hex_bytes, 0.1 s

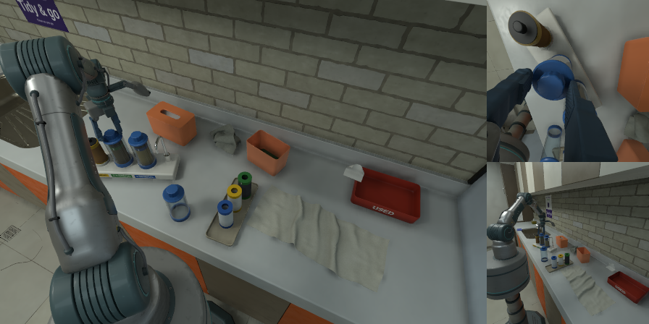R -485 691 745, 0 100 0, 76 0 65, 56. Base. Camera 901, 1 76 65, 100 -1 0

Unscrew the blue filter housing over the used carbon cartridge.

7F87FA80381680985A56F800800800
